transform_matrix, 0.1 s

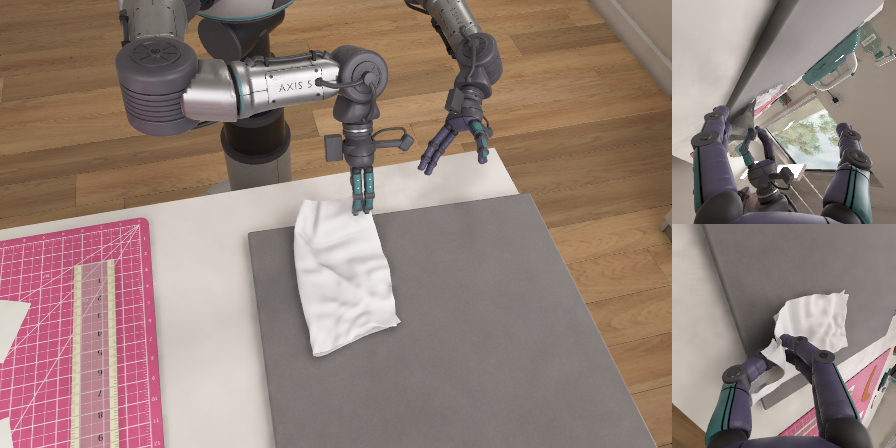R 394 -267 919, 32 -38 -87, 57 -66 50, 0, tips 0 -8 96, 8 2 97, -8 3 97. L 466 -133 921, 23 -93 -29, 74 -3 67, 83, tips 0 50 95, 8 -49 96, -8 -49 96. Camera 583 -679 1510, -28 51 -82, 85 52 3
right matrix: 0.757 0.568 0.323 0.394 0.653 -0.657 -0.375 -0.267 -0.001 0.495 -0.869 0.919; gripper: 0.000; thumb: 0.000 -0.008 0.096; index: 0.008 0.002 0.097; middle: -0.008 0.003 0.097
left matrix: 0.634 0.738 0.233 0.466 0.373 -0.028 -0.927 -0.133 -0.678 0.675 -0.293 0.921; gripper: 0.083; thumb: 0.000 0.050 0.095; index: 0.008 -0.049 0.096; middle: -0.008 -0.049 0.096

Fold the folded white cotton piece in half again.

right matrix: 0.728 0.620 0.293 0.405 0.686 -0.657 -0.312 -0.279 -0.001 0.428 -0.904 0.928; thumb: 0.000 -0.001 0.094; index: 0.008 -0.002 0.095; middle: -0.008 -0.002 0.095
left matrix: 0.634 0.738 0.233 0.466 0.373 -0.028 -0.927 -0.133 -0.678 0.674 -0.293 0.921; index: 0.008 -0.049 0.097; middle: -0.008 -0.049 0.097
